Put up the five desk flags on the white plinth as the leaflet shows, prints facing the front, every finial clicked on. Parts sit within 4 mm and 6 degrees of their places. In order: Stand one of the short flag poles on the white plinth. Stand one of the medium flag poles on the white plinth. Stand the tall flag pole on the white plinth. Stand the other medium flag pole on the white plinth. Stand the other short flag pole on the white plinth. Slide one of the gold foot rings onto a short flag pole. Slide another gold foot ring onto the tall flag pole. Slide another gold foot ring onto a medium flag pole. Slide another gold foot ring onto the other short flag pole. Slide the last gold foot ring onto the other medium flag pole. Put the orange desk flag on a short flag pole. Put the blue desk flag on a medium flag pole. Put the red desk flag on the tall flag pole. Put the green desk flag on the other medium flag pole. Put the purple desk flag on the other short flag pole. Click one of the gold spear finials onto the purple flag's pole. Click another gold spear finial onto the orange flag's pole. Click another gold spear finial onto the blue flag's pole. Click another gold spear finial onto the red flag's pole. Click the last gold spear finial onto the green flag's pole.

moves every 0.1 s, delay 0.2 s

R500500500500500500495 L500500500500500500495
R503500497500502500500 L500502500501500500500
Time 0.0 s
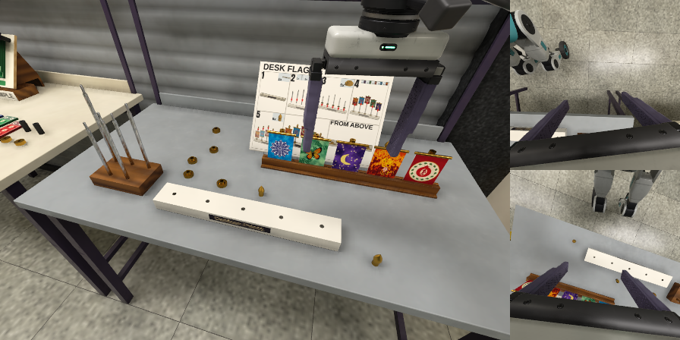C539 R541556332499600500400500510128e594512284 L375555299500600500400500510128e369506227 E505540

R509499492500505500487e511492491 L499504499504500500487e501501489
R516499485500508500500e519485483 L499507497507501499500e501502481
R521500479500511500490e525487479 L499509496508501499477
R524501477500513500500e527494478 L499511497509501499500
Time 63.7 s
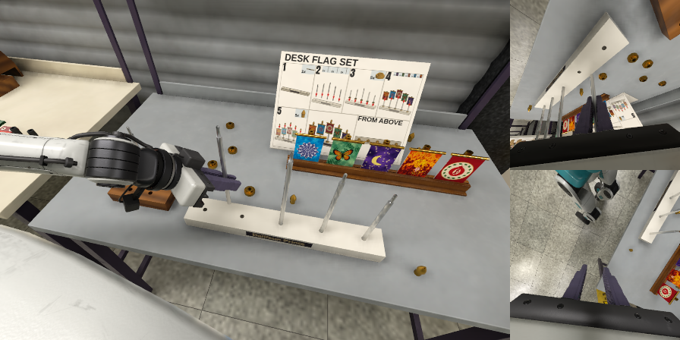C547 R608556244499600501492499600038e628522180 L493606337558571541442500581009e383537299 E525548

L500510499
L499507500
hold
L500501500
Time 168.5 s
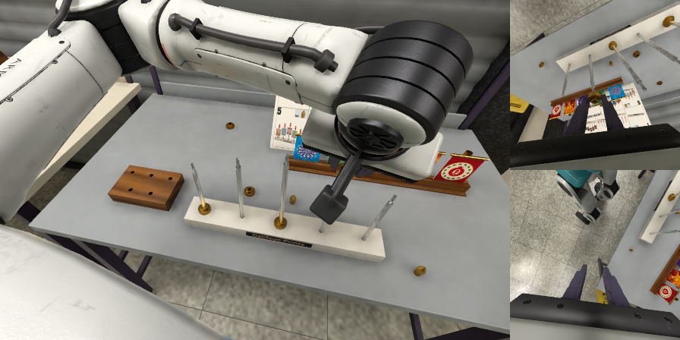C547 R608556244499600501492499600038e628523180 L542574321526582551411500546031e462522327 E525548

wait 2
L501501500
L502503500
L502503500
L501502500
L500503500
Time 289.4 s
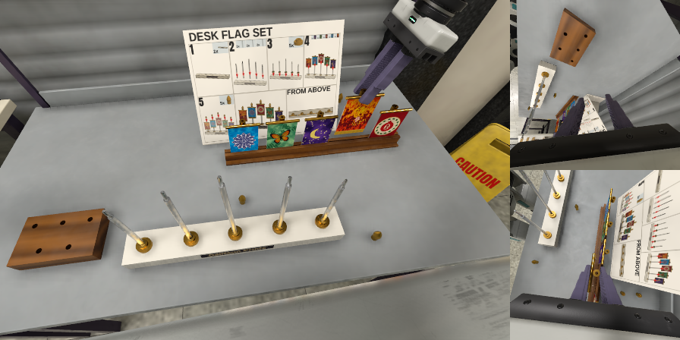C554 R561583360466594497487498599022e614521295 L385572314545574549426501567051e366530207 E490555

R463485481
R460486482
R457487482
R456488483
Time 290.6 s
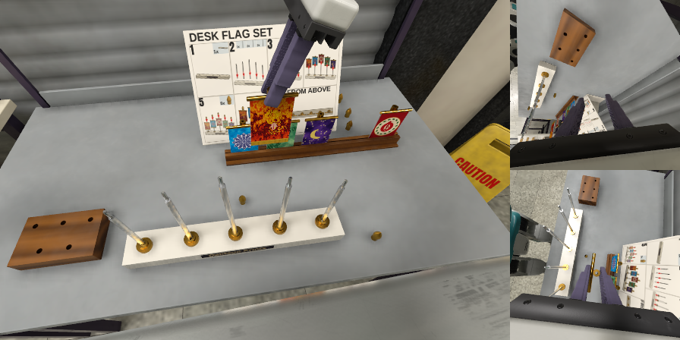C554 R506564334466594496487500599022e597507303 L385573314545574549426501567051e366531207 E490555

R457489482
R458489481
R459489481
R458488481
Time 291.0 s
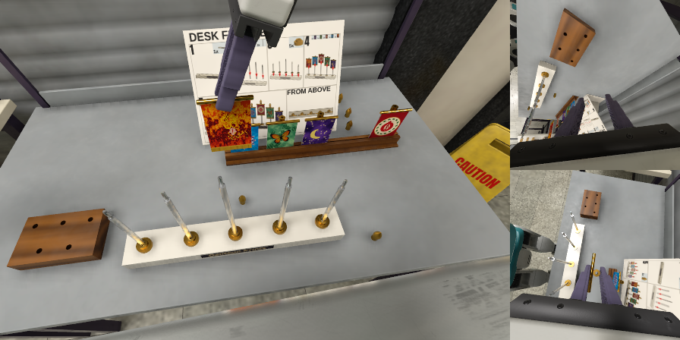C554 R487559326466594496487500599022e583501306 L385573314545574549426501567051e366531207 E490555

R458487479
R458486476e463486495
R458487476e462486492
R459490476
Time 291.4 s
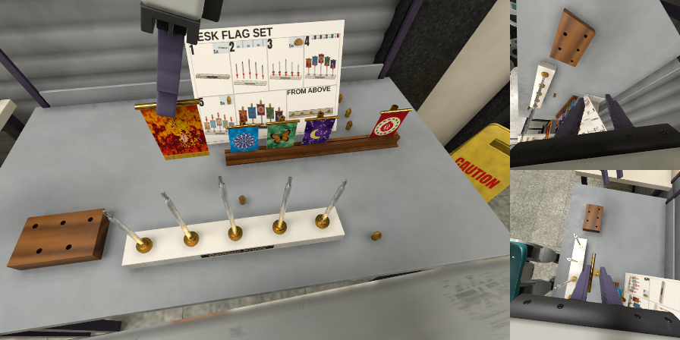C554 R468554317466594496487500599022e567496307 L385573314545574549426501567051e366531207 E490555

R461494472
R464497468
R468498466
R473498466
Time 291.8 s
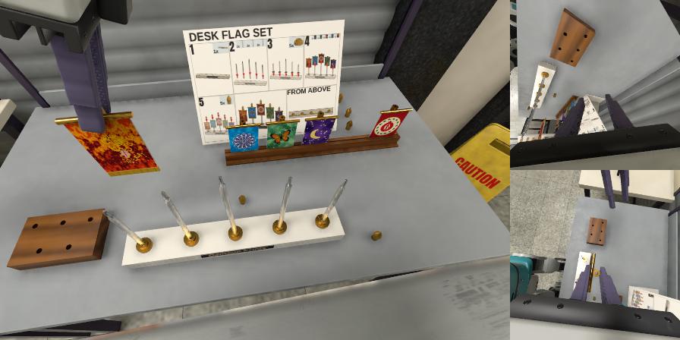C554 R450550305466594496487500599022e549492303 L385573314545574549426501567051e366531207 E490555

R486500468
R499505472
R504518481
R502532490499500500500
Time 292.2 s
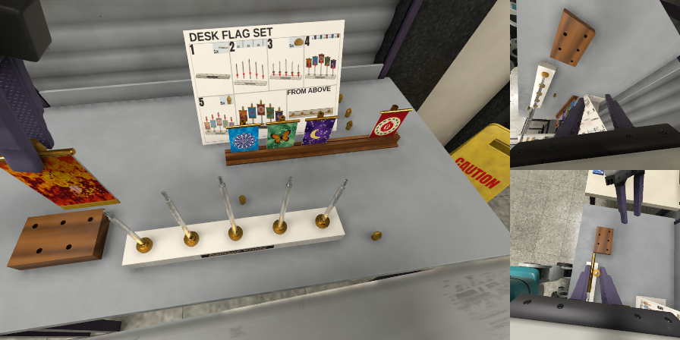C554 R441550291466594496487499599022e539489298 L386573314545574549426501567051e366531207 E490555

R500542497e497510506
R501545502
R501541506
R500535508
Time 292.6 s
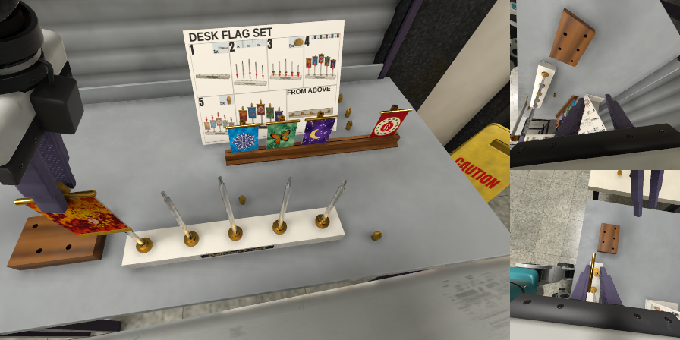C554 R442565287466594496487500599022e539491300 L385573314545574549426501567051e366531207 E490555

R499527508
R499519507
R500510504
hold
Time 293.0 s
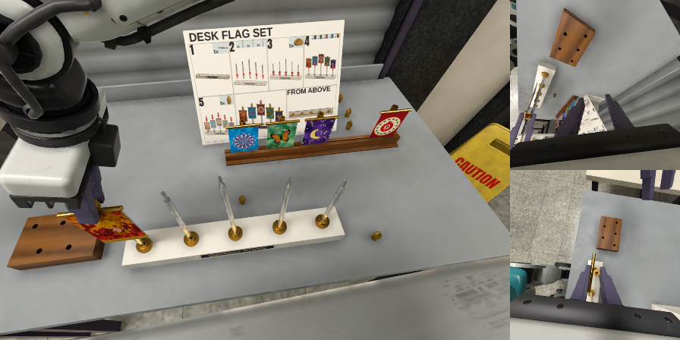C554 R442580290466594495487500599022e537497303 L385573314545574549426501567051e366531207 E490555

hold
hold
R500501501
R500504501
R500505500
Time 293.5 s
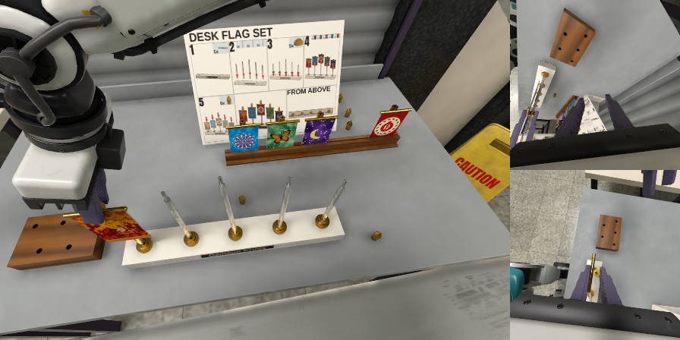C554 R442581291466594496487500599022e536498304 L385573314545574549426501567051e366531207 E490555

R500505500
R500505500
R500504499
R500504499
